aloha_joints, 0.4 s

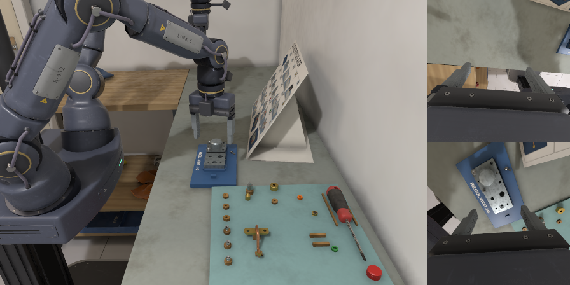R joints -27 44 7 87 -24 63 -22, 464 16 954, 0 0 -100, 92 -38 0, 88. L joints 12 11 -6 80 -18 83 -16, 424 415 1102, 0 0 -100, 0 -100 0, 110. Torso joints 505. Base. Camera 498 -761 1350, -4 88 -47, 100 2 -4
[0.211, 0.195, -0.096, 1.392, -0.316, 1.453, -0.283, 1.00, -0.472, 0.770, 0.114, 1.513, -0.426, 1.096, -0.377, 0.80, 0.505, 0.000, 0.000, 0.000]

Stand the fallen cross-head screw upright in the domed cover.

[0.211, 0.195, -0.096, 1.392, -0.317, 1.453, -0.283, 1.00, -0.401, 0.776, 0.172, 1.550, -0.486, 1.061, -0.649, 0.80, 0.505, 0.000, 0.000, -0.001]
